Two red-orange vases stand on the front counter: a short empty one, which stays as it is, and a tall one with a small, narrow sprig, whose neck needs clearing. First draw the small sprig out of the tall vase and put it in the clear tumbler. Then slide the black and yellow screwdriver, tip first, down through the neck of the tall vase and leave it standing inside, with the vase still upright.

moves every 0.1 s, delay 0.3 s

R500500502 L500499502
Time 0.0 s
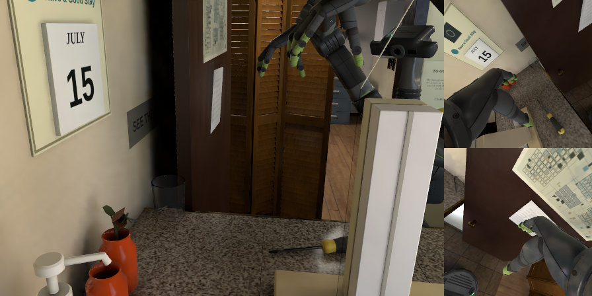C518 R542531531500600500401500514096t515488623i521606624m504606625r487607622l472604602e591510599 L546513431500600500599500486096t515512623i521394624m504394625r487393622l472396602e624519415

hold
Li501500500r500511501l500502501
R499499501 L499499501i502500500m501500500r500542494l502524507
Lm502500500r502564467l506554496
Li502500500r503553448l507562468
Lr502525453l504539454
Lr501504475l501512464
Ll500500483
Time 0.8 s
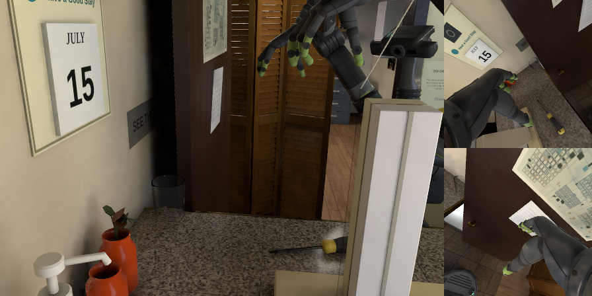C518 R542531531500600500401500514096t515488623i521606624m504606625r487607622l472604602e590510599 L546513431500600500599500486096t515512623i523395624m505394625r488448604l476435606e624519415

Lr500499497
L494504501501498501500l501500497
L486511501503494504500t500499500i500501500m500501500r500500499
L478519499506489507500
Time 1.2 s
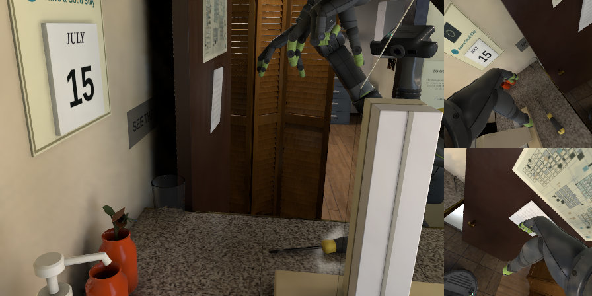C518 R542531531500600500401500514096t515488623i521606624m504606625r487607622l472604602e590510599 L546513431500600500599500486096t515512623i524395624m506394625r490460568l478461563e624519415

L472523498508486508500
L470525497509485509500t500499500m500501500
L468525496509485510500t500498501i500501501m500503500
L469525495509485510500t500499501m500502500
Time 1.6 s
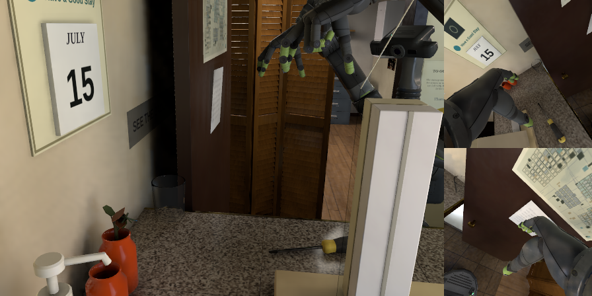C518 R542531531500600500401500514096t515488623i521606624m504606625r487607622l472604602e590510599 L541517430495600504600506495096t515511623i524396624m506394625r490460566l479461560e624522413

L470524495509485510500t500498501i500502501m500502500
L471523494509486510500t500499500
L471522493509486510500t500499500
L470521491510485510500i500501500
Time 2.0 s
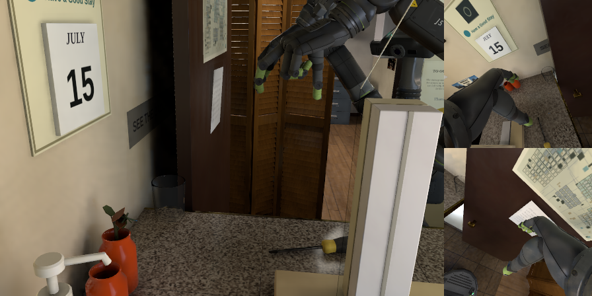C518 R542531531500600500401500514096t515488623i521606624m504606625r487607622l472604602e591510599 L526529428478596516596519520096t515510624i524396625m506397625r490460566l479461560e624530406

L470519491510485510500t500499500i500499500
L470520489510485510500t500497501m500501500l500500499
L470520488509486510500t500498501i500501500e494504498
L470520486510486510500i500503500m500502500
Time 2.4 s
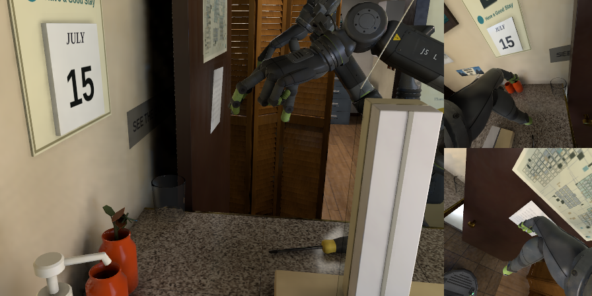C518 R542531531500600500401500514096t515488623i521606624m504606625r487607622l472604602e591510599 L516537425463590521588527539096t515509624i524398626m506397625r490460566l479461560e623534404

L471520484510486510500i500502500m500501500
L470520482511486510500
L470520481511486510500t500494501i500503501m500504500r500500499
L471520479511485510500t500499500i500502500m500502500r500499500
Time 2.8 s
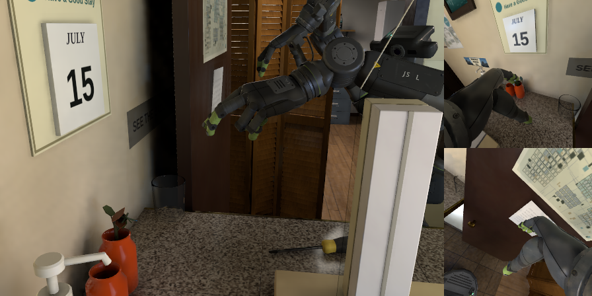C518 R542531531500600500401500514096t515488623i521606624m504606625r487607622l472604602e591510599 L503545420446581524574531560093t515507625i524399626m506398625r490460566l479461559e620536403

L471520477511485510500t500496501i500504501m500503501r500500499
L471519475511486510500t500490502i500506501m500506501r500500497l500500498
L469520473511486510500t500500499i499500500m500502500r500501500l501500500
L470520472511486510500t500494500i500502500m500504499r500500499l501500499
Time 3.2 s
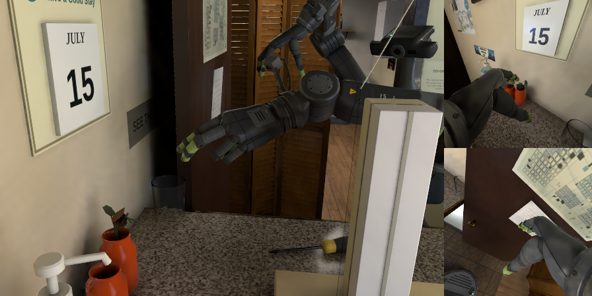C518 R542531531500600500401500514096t515488623i521606624m504606625r487607622l472604602e591510599 L490553411431569524556529578087t515503625i524402626m506401625r490460566l478461559e613539402

L472520472511487509500t500508498i500497499m501498499r500500502l500500502
L477517476510489508500t500504499m501499500l500500501
L483512482507492506500i500498499m500497500
L491506490504495504500
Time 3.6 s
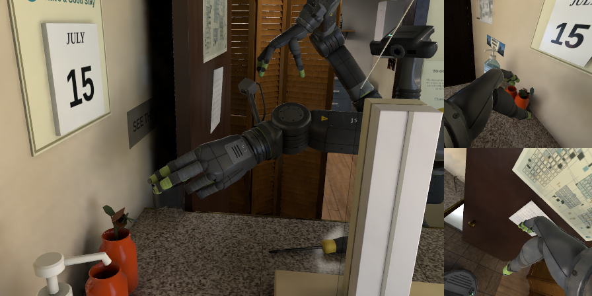C518 R542531531500600500401500514096t515488623i521606624m504606625r487607622l472604602e591510599 L477561400419556519536522591080t515499626i523404626m506405626r490460565l479461559e602544401

L497501497
hold
L501498501
hold
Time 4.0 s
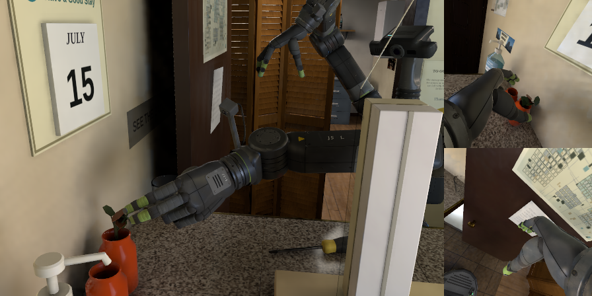C518 R542531531500600500401500514096t515488623i521606624m504606625r487607622l472604602e591510599 L469567391413546514523514596085t515503625i523403625m506403625r490460566l479461560e594547403

L501499501
hold
L495502501
L486508501
L479514502
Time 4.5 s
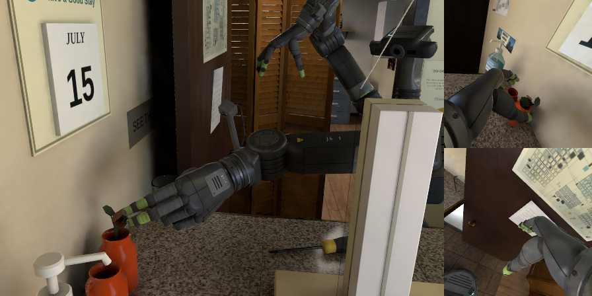C518 R542531531500600500401500514096t515488623i521606624m504606625r487607622l472604602e591510599 L469567391412546514523514596086t515503625i523403625m506403625r490460566l479461560e594547403

L476516502
L477515502
L480514502
L487509502
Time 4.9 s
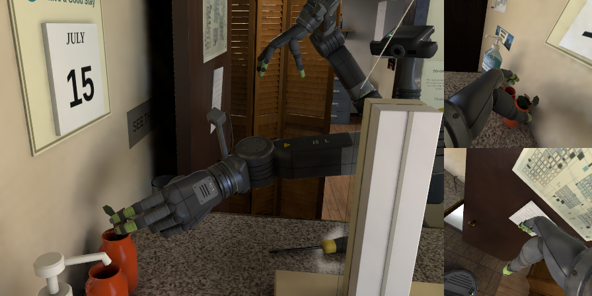C518 R542531531500600500401500514096t515488623i521606624m504606625r487607622l472604602e591510599 L462572391413546514523514596086t515503625i523403625m506403625r490460566l479461560e589546406

L495503502
hold
hold
hold
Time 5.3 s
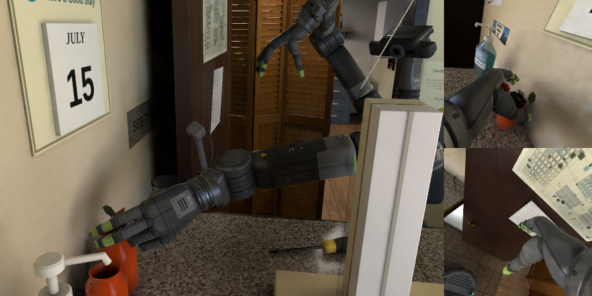C518 R541531531500600500401500514096t515488623i521606624m504606625r487607622l472604602e591510599 L455577392413546514523514596086t515503625i523403625m506403625r490460566l479461560e580547411

hold
hold
L502497501
L502496502
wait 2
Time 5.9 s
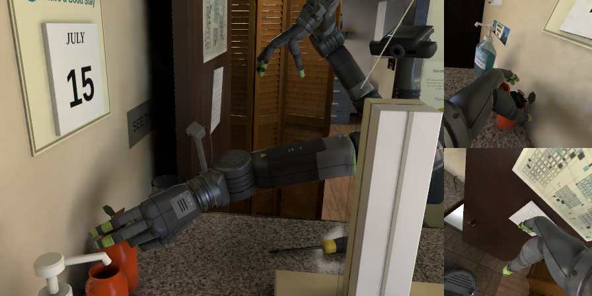C518 R542531531500600500401500514096t515488623i521606624m504606625r487607622l472604602e591510599 L455577392412546514523514596086t515503625i523403625m506403625r490460566l479461560e580547411

hold
Lt500497499i500506500m500505500
hold
Lt500496500i500506500m500505500
Lt500494500i500506500m500505500
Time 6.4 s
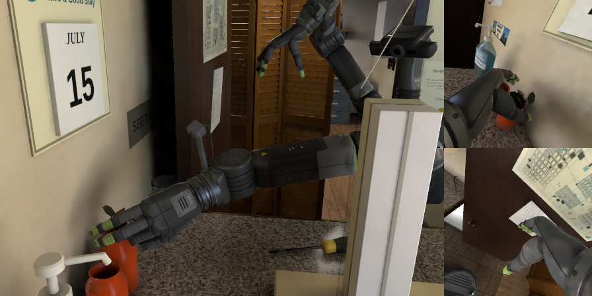C518 R542531531500600500401500514096t515488623i521606624m504606625r487607622l472604602e591510599 L455577392412546514523514596086t515503625i523403625m506403625r490460566l479461560e580547411

Lt500494500i500506500m500505500
Li500506500m500505500
Lt500495500i500506500m500505500
Lt500495500i500506500m500505500
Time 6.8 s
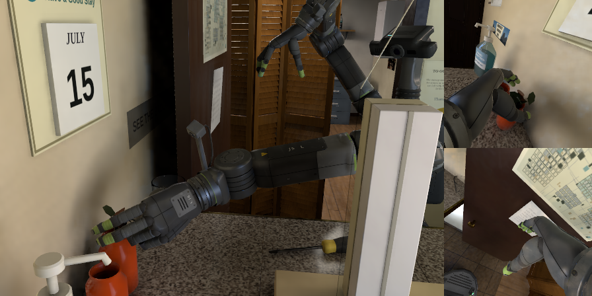C518 R542531531500600500401500514096t515488623i521606624m504606625r487607622l472604602e591510599 L455577392412546514523514596072t515497624i523411625m506410625r490460566l479461560e580547411

Lt500495500i500505500m500505500
Lt500495500i500505500m500505500
Lt500495500i500505500m500505500
Lt500495500i500505500m500505500
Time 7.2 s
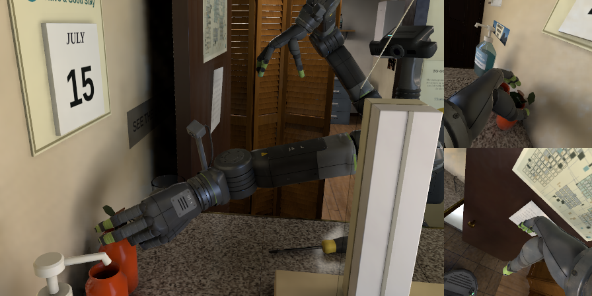C518 R542531531500600500401500514096t515488623i521606624m504606625r487607622l472604602e591510599 L455577392412546514523514596059t515491624i523419625m506416625r490460566l479461560e580547411

Lt500496500i500504500m500505500
Lt500496500i500504500m500505500
Lt500496500i500504500m501505500
Lt500496500i500504500m501505500
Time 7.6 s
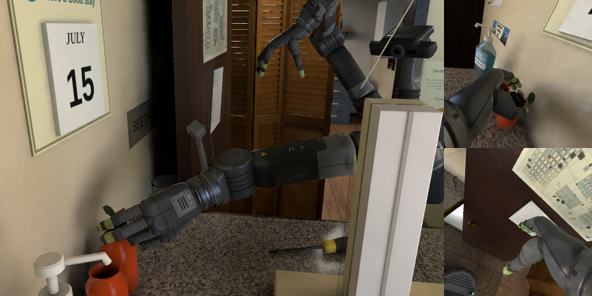C518 R542531531500600500401500514096t515488623i521606624m504606625r487607622l472604602e591510599 L455577392412546514523514596048t515485624i523425625m506422625r490460566l479461560e580547411

Lt500496500i500504500m500505500
Lt500496500i500504500m500505500
Lt500496500i500504500m500505500
Lt500496500i500504500m500505500
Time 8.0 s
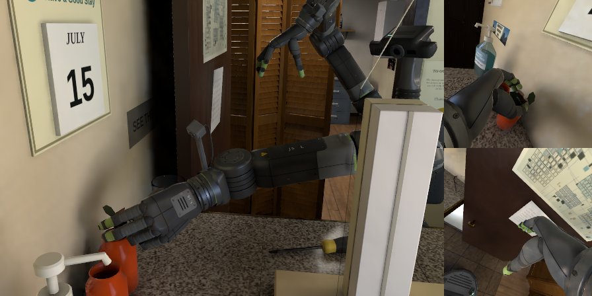C518 R542531531500600500401500514096t515488623i521606624m504606625r487607622l472604602e591510599 L455577392412546514523514596038t515481624i523429625m507428625r490460566l479461560e580547411

Lt500496500i500504500m500505500
Lt500496500i500504500m500505500
Lt500496500i500504500m500505500
Lt500496500i500504500m500505500
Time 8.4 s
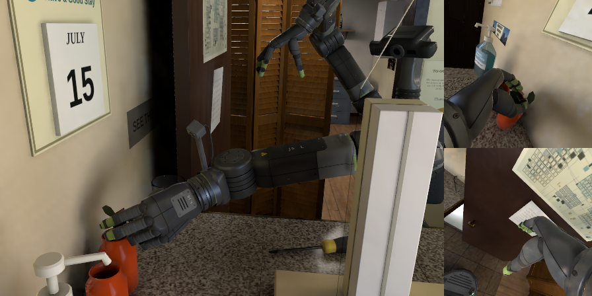C518 R542531531500600500401500514096t515488623i521606624m504606625r487607622l472604602e591510599 L455577392412546514523514596026t515476624i523435625m506435625r490460566l479461560e580547411

Lt499500500i500499500m500505500
Lt500501500i500499500m500505500
Lm500505500
Lm500505500
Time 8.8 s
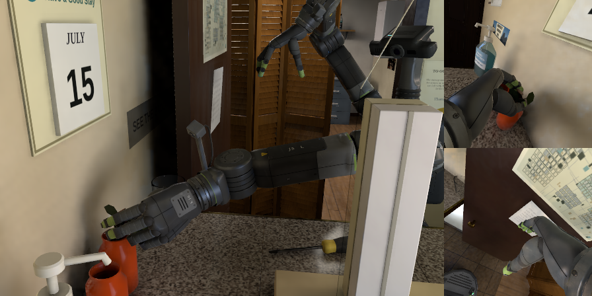C518 R542531531500600500401500514096t515488623i521606624m504606625r487607622l472604602e591510599 L455577392412546514523514596019t515473624i523438625m506440625r490460566l479461560e580547411

Lm500505500
Lt500495499i500502499m500501499r500500499
L501494500t500493499i500503499m500501499r500500498l500500498
L502485500r500500497
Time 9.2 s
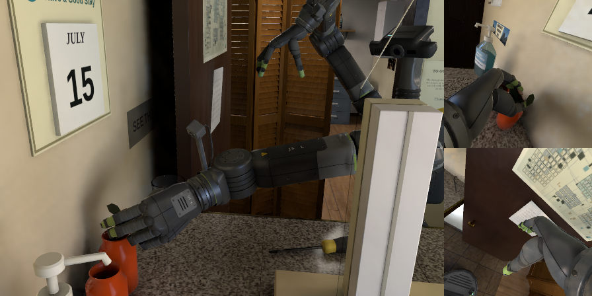C518 R542531531500600500401500514096t515488623i521606624m504606625r487607622l472604602e591510599 L455577392412546514523514596018t515474624i523437625m506446625r490460566l479461560e580547411

L502477500i500502500r500500497l500500497
L501473500i500503500e501486506
L501474499r500499498l501499498
L501478499m500501500
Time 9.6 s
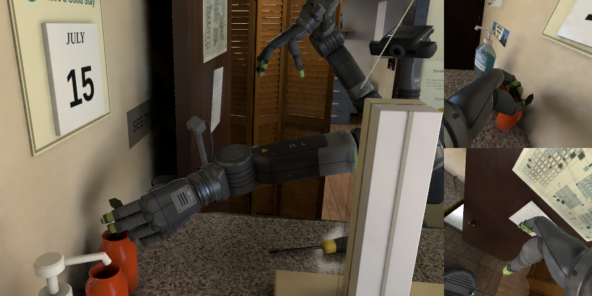C518 R542531531500600500401500514096t515488623i521606624m504606625r487607622l472604602e591510599 L455573392412546514523514596011t515469624i524438625m506447625r490460564l478461558e580546411

L501485499t500498500r500499498
Lm500501500l500500499
Lm500501500
Lt501498500i500502500m500502500
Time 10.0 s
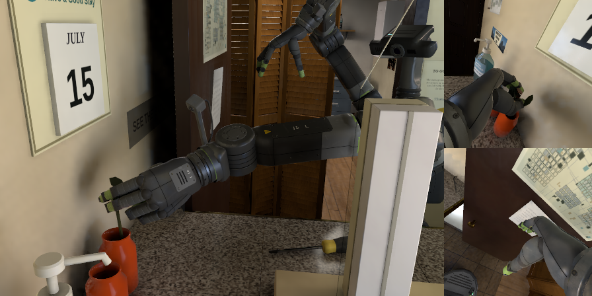C518 R542531531500600500401500514096t515488623i521606624m504606625r487607622l472604602e590510599 L455564391412546514523514596009t515468624i524440625m506448625r490459561l479460556e581540413

hold
hold
Lt500498500i500502500m500502500
L498497500
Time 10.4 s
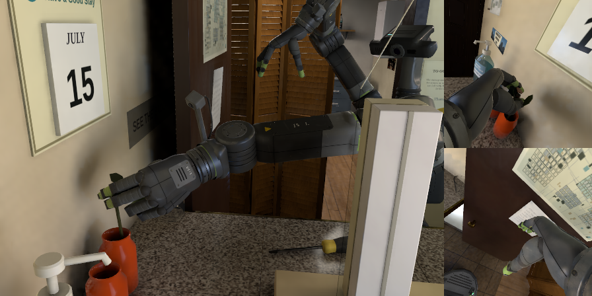C518 R542531531500600500401500514096t515488623i521606624m504606625r487607622l472604602e590510599 L455564391412546514523514596006t515466624i524441625m507449625r490459561l479460555e581540413

L492494498t500498500
L491493498t500497499i499502499m499502499
L495495499i499503499
hold
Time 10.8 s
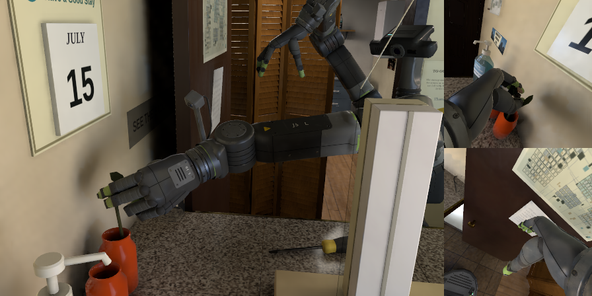C518 R542531531500600500401500514096t515488623i521606624m504606625r487607622l472604602e591510599 L454563390412546514523514596004t515465624i524443625m507451625r490459561l479460555e579540415

Li500502500
hold
hold
hold
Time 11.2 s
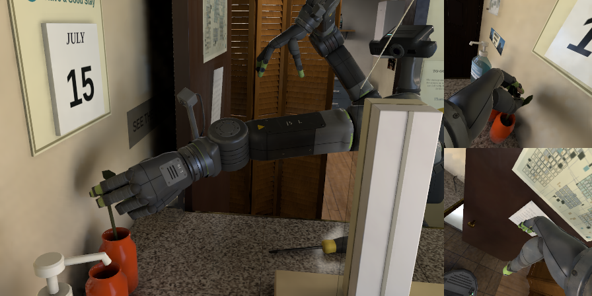C518 R542531531500600500401500514096t515488623i521606624m504606625r487607622l472604602e591510599 L452562389413546514523514596002t515465623i523444625m506452625r490459561l479460555e577540416

L500493500t500498500
L499488499
L499484500t500499500m501500500r500500501l500500501
L501484501i500501500
L502484502
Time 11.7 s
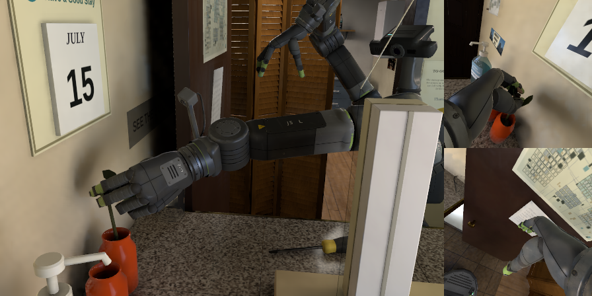C518 R542531531500600500401500514096t515488623i521606624m504606625r487607622l472604602e591510599 L452562389412546514523514596003t515465624i524443625m506452625r490459561l479460555e577540416

L502486502r500500501
Ll501500501
L501495501
L501498501m500500501
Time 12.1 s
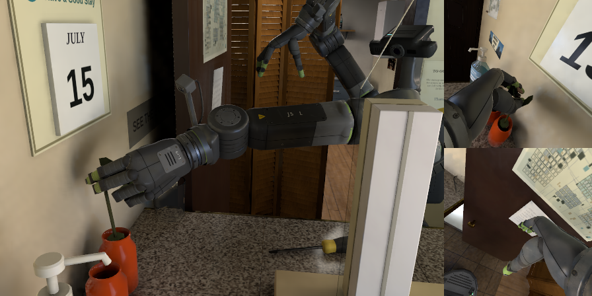C518 R542531531500600500401500514096t515488623i521606624m504606625r487607622l472604602e590510599 L451556389412546514523514596003t515465624i524443626m507452625r490459561l478460556e577538417

Lr500500501
hold
hold
L501488501t501497500m499501499
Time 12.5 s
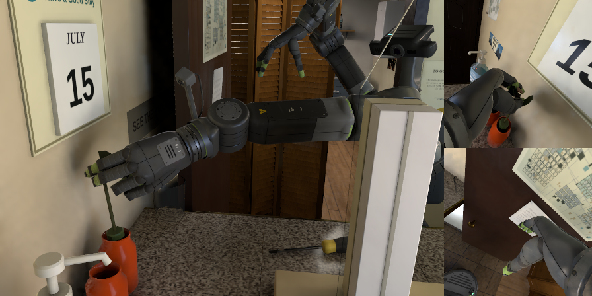C518 R542531531500600500401500514096t515488623i521606624m504606625r487607622l472604602e590510599 L451554389412546514523514596004t515465624i524443626m507451625r490459562l479460556e577538418

L501478502t501497499i499502499r500500499
L504475509500503500500t501496499i499503499m500502499l500500499
L507480518500507500500r499499498
L511485531500513501500
L513490540500517501500l500500499
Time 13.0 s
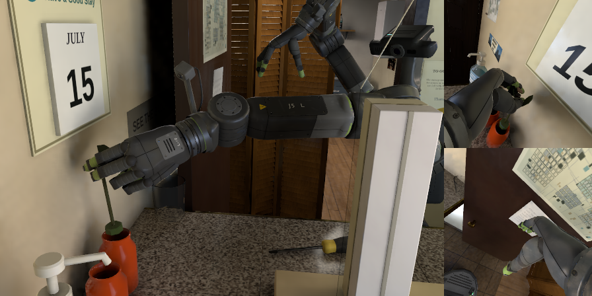C518 R542531531500600500401500514096t515488623i521606624m504606625r487607622l472604602e591510599 L451550389412546514523514596003t515465624i524443626m506452625r490459563l479460557e576537419

L514494545500519501500
L514496546500519501500
L513497548500519501500
L511499548500519501500
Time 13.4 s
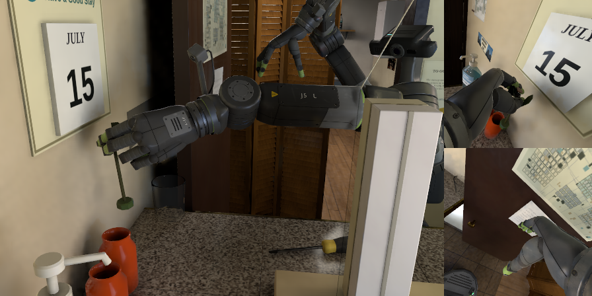C518 R542531531500600500401500514096t515488623i521606624m504606625r487607622l472604602e590510599 L454544400416546528538514592002t516465624i523444625m507452625r490459561l479460556e582535415

L510501550500520501500
L509504550500519502500
L508505551500519502500
L508507551500519502500
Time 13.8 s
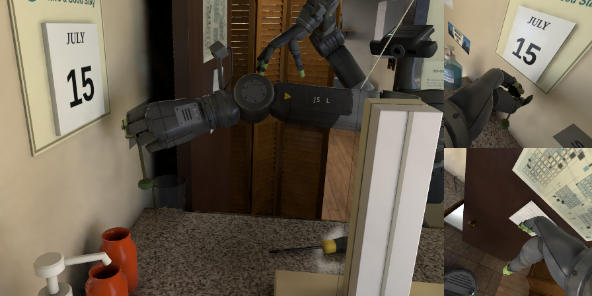C518 R542531531500600500401500514096t515488623i521606624m504606625r487607622l472604602e590510599 L460543422427545551563515576002t516465624i523444625m507452625r490459561l478460555e588539410

L507509550500518502500
L505512546500516502500
L504510536500513502500
L504507525499510502500
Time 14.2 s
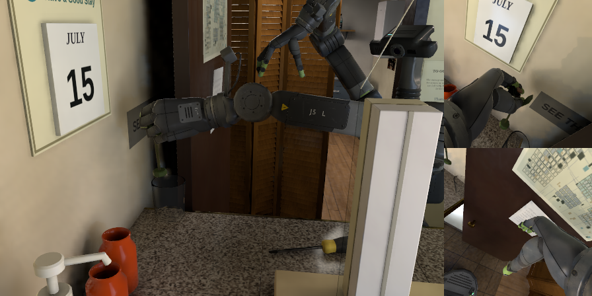C518 R542531531500600500401500514096t515488623i521606624m504606625r487607622l472604602e590510599 L463546441440543567578517560002t516465624i523444625m507452625r490459561l478460555e587542408

L504503513
hold
L502499502
hold
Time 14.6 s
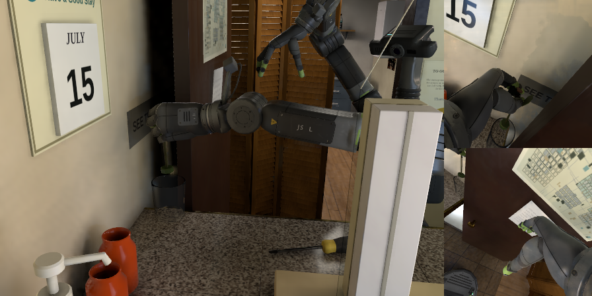C518 R542531531500600500401500514096t515488623i521606624m504606625r487607622l472604602e590510599 L465550457453542577588520543002t516465624i523444625m507452625r490459561l478460555e584548408

hold
hold
hold
L501499502
hold
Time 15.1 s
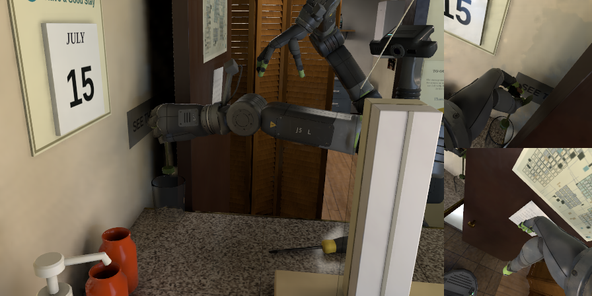C518 R542531531500600500401500514096t515488623i521606624m504606625r487607622l472604602e590510599 L465551457453542578588520543002t516465624i523444625m507452625r490459561l478460555e584548408

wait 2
L502509502
L502520502
L501529501t499497499
L501531500
L501533500
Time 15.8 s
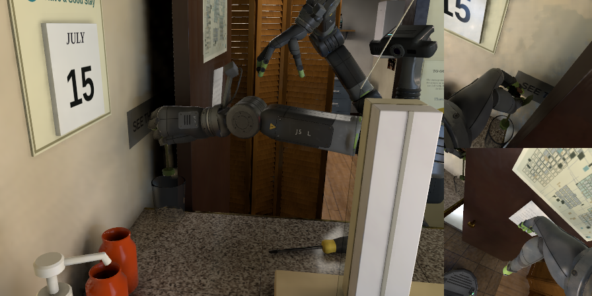C518 R542531531500600500401500514096t515488623i521606624m504606625r487607622l472604602e590510599 L465553458453542578588520543002t516465624i523444625m507452625r490459561l478460555e584548408

L502530501
L502523502
L501516502
L501513502
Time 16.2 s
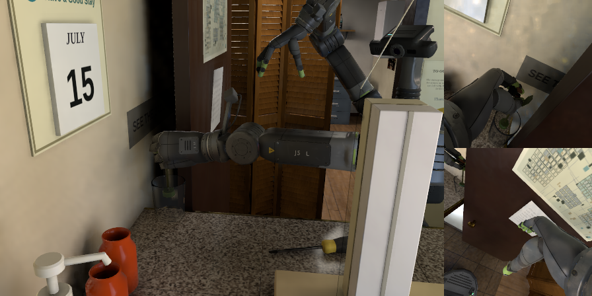C518 R542531531500600500401500514096t515488623i521606624m504606625r487607622l472604602e590510599 L465566457453542578588520543002t515465624i523444625m507452625r490459561l478460555e584551406

L502512501i500501500
L502507501t500499500
Lt500501500i500499500m500499500
Lt500502500m500498500
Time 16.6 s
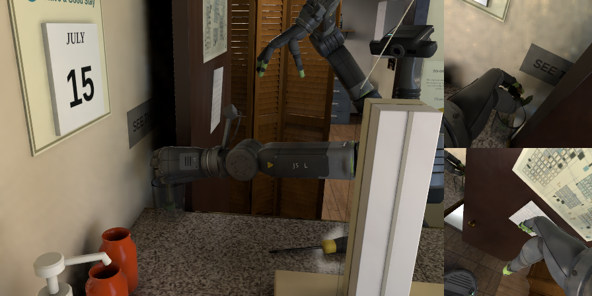C518 R542531531500600500401500514096t515488623i521606624m504606625r487607622l472604602e590510599 L465574457453542578588520543002t515465624i523444625m507452625r490459561l478460555e583553406

Lt500502500i500498500m500497500
Lt500503500i500497500m500497500
Lt500506500i500494500m500493500r500500501l500500501
Lt500511500i500489500m500483500r500500502l500500502
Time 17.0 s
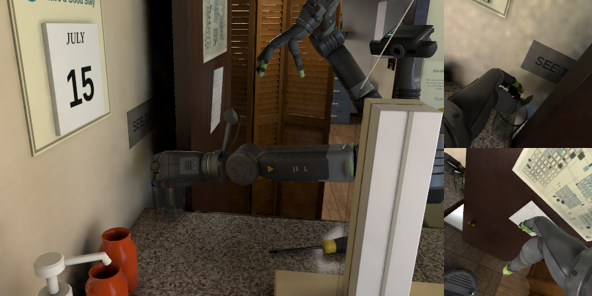C518 R542531531500600500401500514096t515488623i521606624m504606625r487607622l472604602e590510599 L465575457453542578588520543004t515466624i523443625m507451625r490459561l478460555e583553406

Lt500516500i500485500m500478500l501501503
Lt500518500i500482500m500477500r500500502l501501503
Lt501519500i500482500m500479500r500500502
Lr500500502
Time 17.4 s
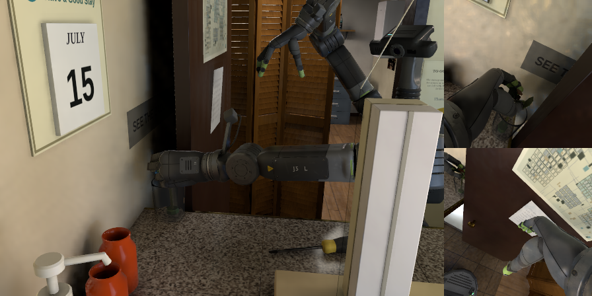C518 R542531531500600500401500514096t515488623i521606624m504606625r487607622l472604602e590510599 L465575457453542578588520543022t514474624i523435625m507439625r490459562l478460556e583553406

Ll500500501
Lr500501501
Lt500499500
Lt500497500r500501501
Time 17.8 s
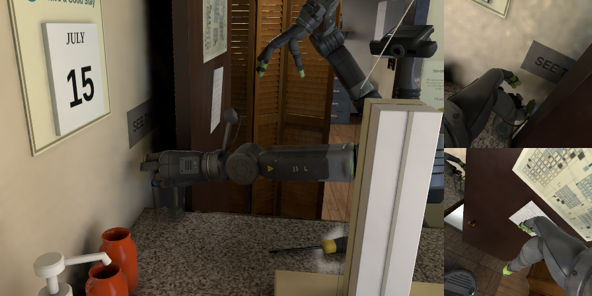C518 R542531531500600500401500514096t515488623i521606624m504606625r487607622l472604602e590510599 L465575457453542578588520543066t515495624i524414625m507415625r490459565l479461559e583553406

hold
hold
hold
L507491492
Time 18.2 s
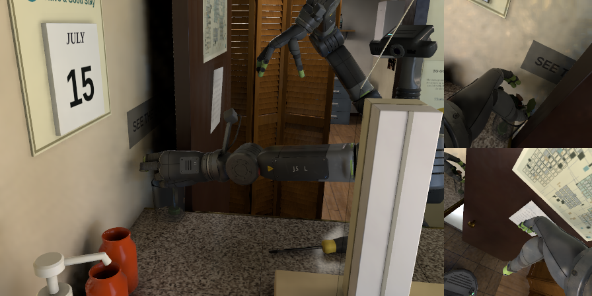C518 R542531531500600500401500514096t515488623i521606624m504606625r487607622l472604602e590510599 L465575457453542578588520543064t515493624i524414625m507414625r490460566l479461560e583553406

L513484482
L518479474500500499500
L520479474499499497500
L521484473497496493500
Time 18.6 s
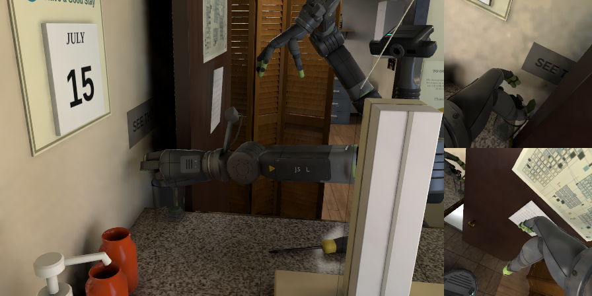C518 R541531532500600500401500514096t515488623i521606624m504606625r487607622l472604602e590510599 L466573455453542578588520543064t515493624i524414625m507414625r490460566l479461560e584554405

L522491474495493489500
L523497478494491486500
L523501482493490485500
L525502485493489485500
